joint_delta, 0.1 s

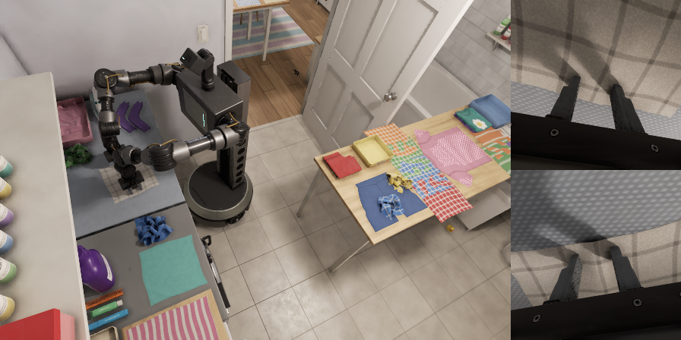R joints 105 11 -125 90 -58 15 83, 557 -131 853, 0 0 -100, -100 8 0, 38. L joints 104 2 -124 79 -59 19 74, 573 67 853, 0 0 -100, -100 8 0, 40. Torso joints 679. Base. Camera 675 984 2238, -42 -38 -83, -77 64 9

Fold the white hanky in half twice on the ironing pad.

R498500499498501499499499 L498500499498502499499499 B500500500
